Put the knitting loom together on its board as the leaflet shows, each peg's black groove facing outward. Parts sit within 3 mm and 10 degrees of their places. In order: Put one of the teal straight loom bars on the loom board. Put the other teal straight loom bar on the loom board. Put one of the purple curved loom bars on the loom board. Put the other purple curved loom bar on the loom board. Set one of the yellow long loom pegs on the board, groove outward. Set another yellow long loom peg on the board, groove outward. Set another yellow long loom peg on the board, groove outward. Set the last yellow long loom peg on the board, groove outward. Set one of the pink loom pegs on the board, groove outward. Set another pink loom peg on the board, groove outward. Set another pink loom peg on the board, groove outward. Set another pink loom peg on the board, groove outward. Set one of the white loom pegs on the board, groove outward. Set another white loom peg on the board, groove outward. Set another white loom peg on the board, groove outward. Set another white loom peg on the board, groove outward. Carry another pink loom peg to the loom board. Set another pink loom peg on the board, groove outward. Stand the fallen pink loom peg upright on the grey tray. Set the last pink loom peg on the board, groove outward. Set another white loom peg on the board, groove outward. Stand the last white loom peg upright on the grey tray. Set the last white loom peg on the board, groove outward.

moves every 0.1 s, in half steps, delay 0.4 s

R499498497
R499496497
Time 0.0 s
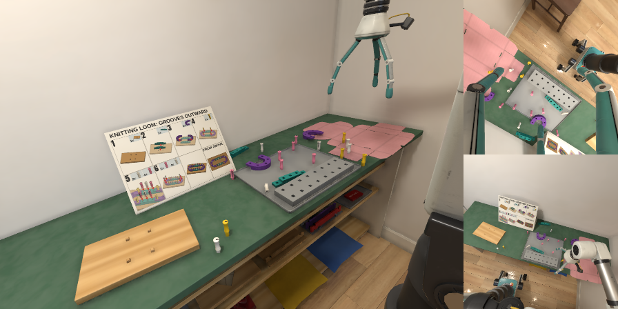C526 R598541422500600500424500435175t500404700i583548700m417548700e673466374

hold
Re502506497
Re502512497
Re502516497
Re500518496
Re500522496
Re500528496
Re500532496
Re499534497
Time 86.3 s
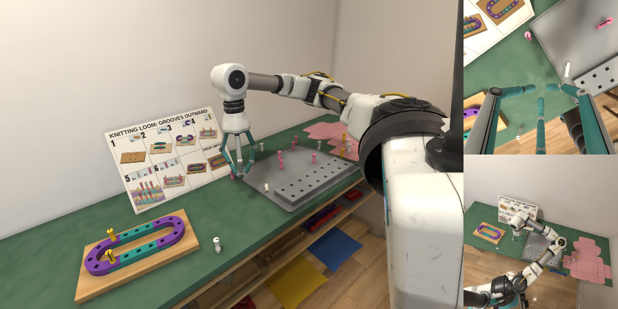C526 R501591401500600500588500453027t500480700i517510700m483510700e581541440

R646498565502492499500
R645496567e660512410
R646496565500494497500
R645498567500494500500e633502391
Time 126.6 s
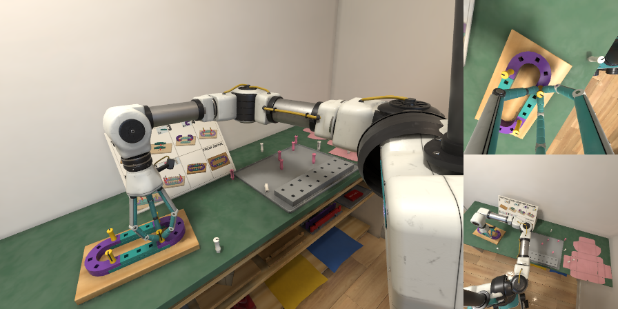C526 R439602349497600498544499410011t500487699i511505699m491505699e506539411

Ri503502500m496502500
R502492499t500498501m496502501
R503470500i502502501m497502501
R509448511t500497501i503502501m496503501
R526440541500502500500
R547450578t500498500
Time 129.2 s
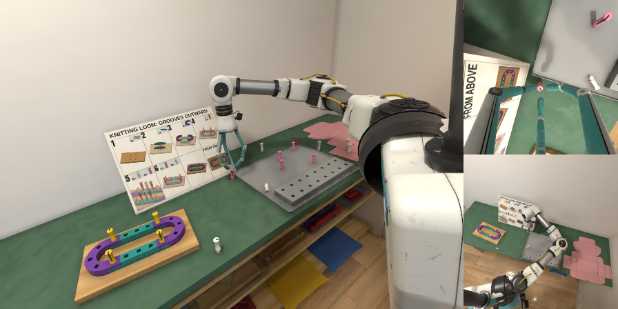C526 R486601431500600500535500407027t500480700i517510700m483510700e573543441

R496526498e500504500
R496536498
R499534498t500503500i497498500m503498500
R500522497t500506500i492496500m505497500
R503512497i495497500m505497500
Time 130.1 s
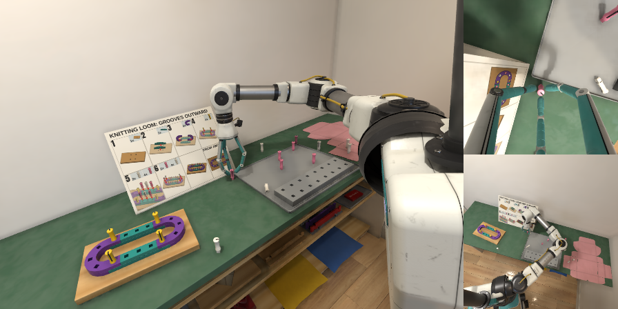C526 R485608431500600500535500406017t500485700i512507700m486508700e574544441

Rt500504499i496498499m505498499
Rt500507497i491495496m509495496
Rt500509496i488493494m512493494
Rt500508497i489493495m511493495
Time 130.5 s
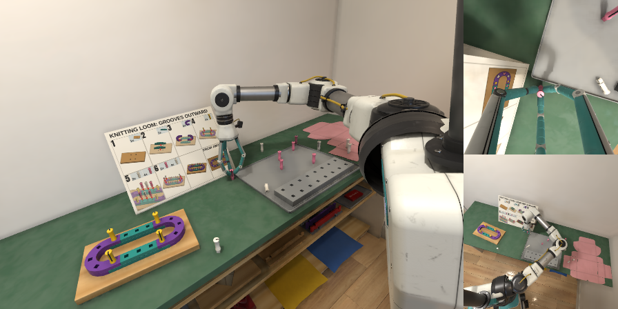C526 R485609431500600500535500406009t500489700i509505699m490505699e574544441

R500498497i489494495m511493495
R500494497
R500472497
R498446494
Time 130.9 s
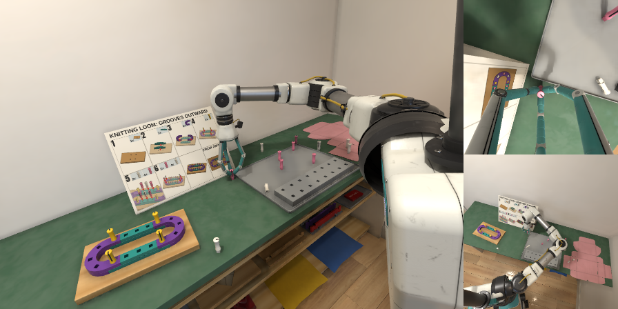C526 R485609431500600500535500406007t500490699i508505699m491506699e574544441

R485424476500498500500
R467420452500494500500
R443438420499490498500
R425460396499488498500e399480486
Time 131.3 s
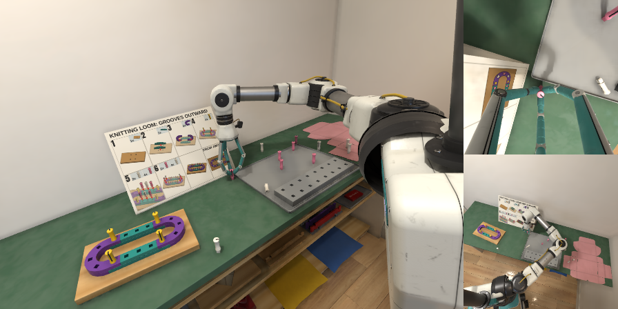C526 R485608431500600500535500406007t500490699i508505699m491505699e574544441

R414482379499486498500e388484479
R412492373500484500500
R410496372500484500500
R412498373500486500500
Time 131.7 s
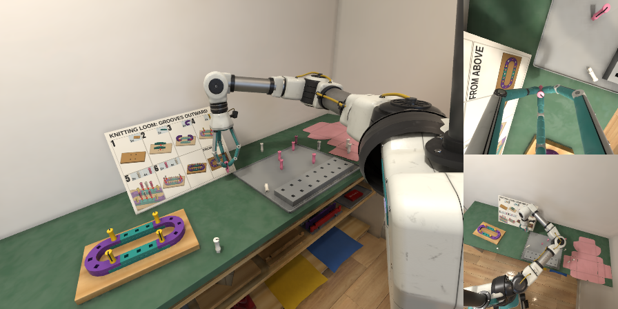C526 R479595422500600500539500408007t500490699i508505699m491505699e562539439

R410498372497486500500
R412498373497486500500
R412498373498484501500
R412498373498484501500
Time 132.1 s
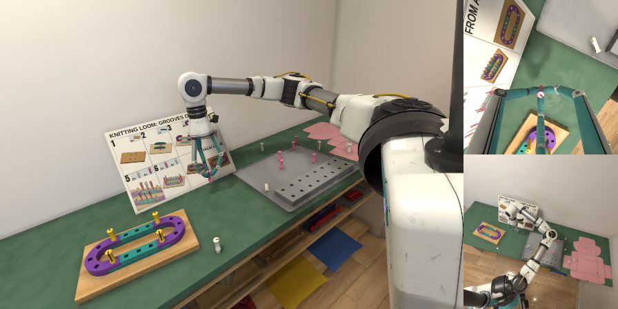C526 R463594401501600500547499412007t500490699i508505699m491505699e540537433

R412498373498484501500
R412498373498486501500e397490409
R412498373498486501500
R413498375498486501500
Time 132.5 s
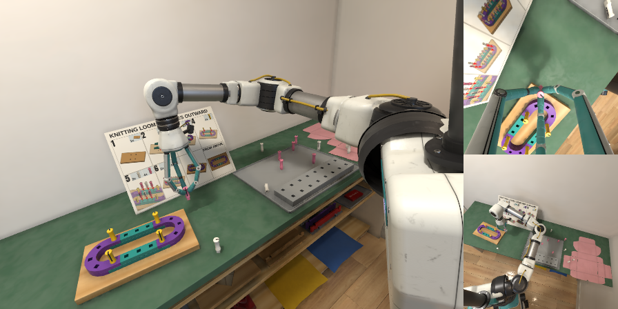C526 R447594379502600499555498416007t500490699i508505699m491505699e519537422

R418498384498486501500
R427500397500488503500
R450510427500490503500
R471518456
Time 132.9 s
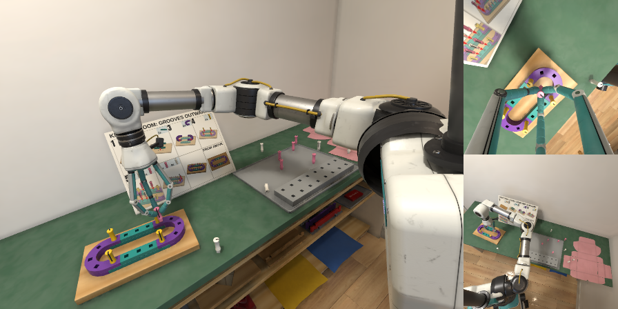C526 R432594357502600498562497422007t500490699i508505699m491505699e501535405

R490516482
hold
hold
hold
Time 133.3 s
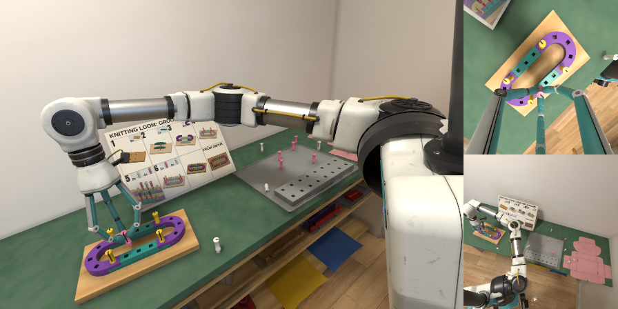C526 R420595341503600498567496426007t500490699i508505699m491505699e492535390

R502502499
R503506497500498503500
R503510497500496503500
R505512496500496506500i489495496m512493495
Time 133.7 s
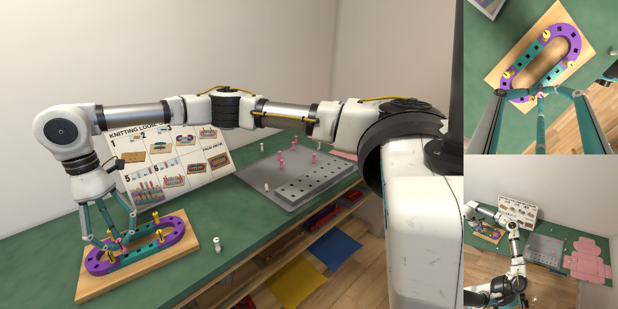C526 R419596340502600497568497427007t500490699i508505699m491505699e492535390

R503512497
R502512496
R500510497
R500510497
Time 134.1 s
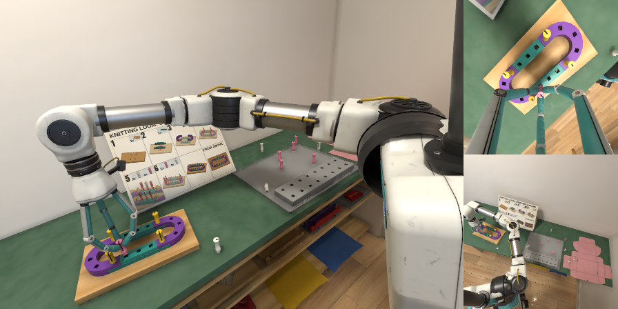C526 R419598340501600497569498428007t500490699i508505699m491505699e492536392

R500510497
R502510499
hold
hold
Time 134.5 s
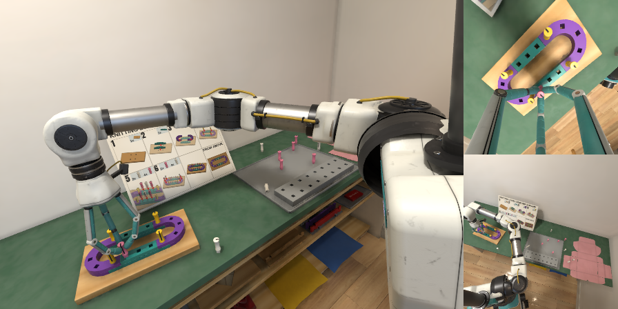C526 R419600340499600497569498428007t500490699i508505699m491506699e493538392

hold
R500500497t500504499i494497498m506496498
Rt500501500i499500500m500500501
Rt500499500i501500500m499500500
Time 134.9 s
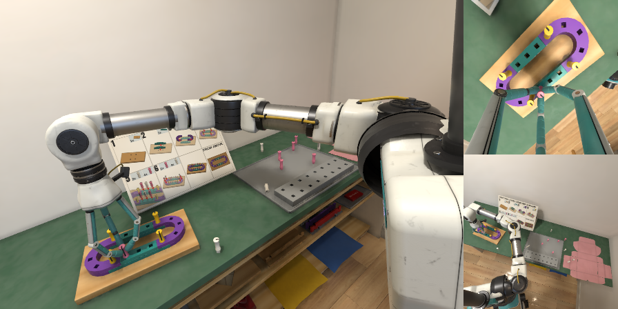C526 R419602340499600497569498428007t500490699i508505699m491506699e493538393

Rt500498500i501501500m499501500
Rt500498500i502501500m498501499
Rt500497500i502501500
Rt500497500i503502500m497502500
Rt500496500i503502500
Ri503501500
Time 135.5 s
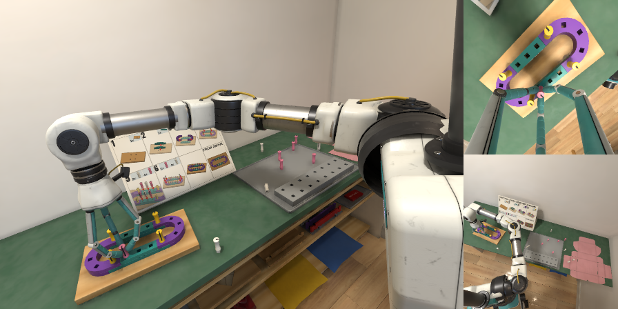C526 R419602340499600497569498428011t500489699i510506699m489506699e493539393

Ri502501500
R503484497m499500500
R504462499t500499500
R520444512500498500500t500497500i503501500m497501500
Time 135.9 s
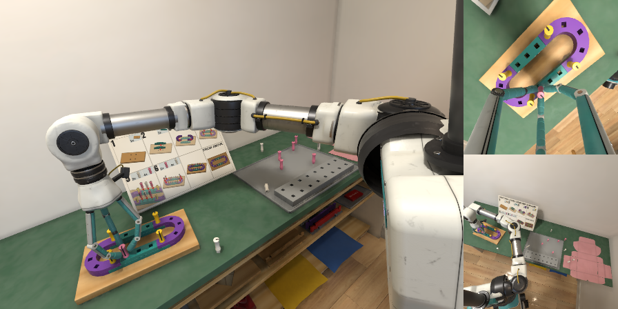C526 R419602340499600497569498428019t500484699i513508699m486508699e493539393

R551440533502496499500
R584454557502494499500m498501500
R610472575502492499500
R623488584500492500500
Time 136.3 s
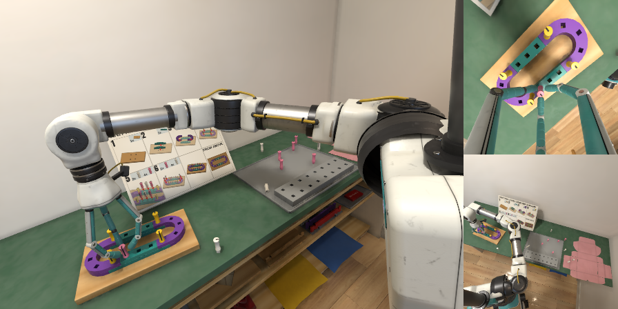C526 R419599340499600497569498428021t500483699i515509699m485508699e493536393

R629496585500490500500
R630498587500490497500
R630498587500490497500
R630498587502492496500
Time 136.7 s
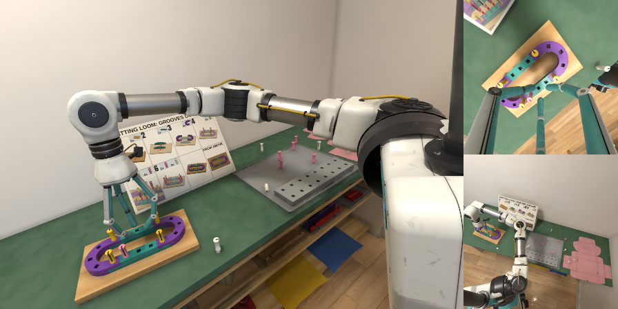C526 R433592350499600498572499431027t500480699i517510699m483510699e505534409

R630500587500492497500
R630498587500490497500
R630498587500490497500
R630498587503490497500e655508550
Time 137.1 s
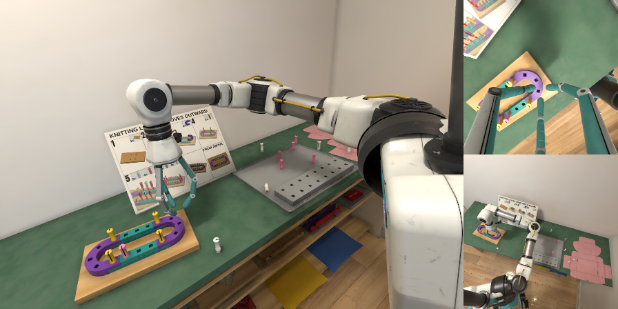C526 R456591366498600497576500435027t500480699i517510699m483510699e526536426

R629498585503490497500
R629498585502490499500
R629498585500492497500
R629498585500492497500
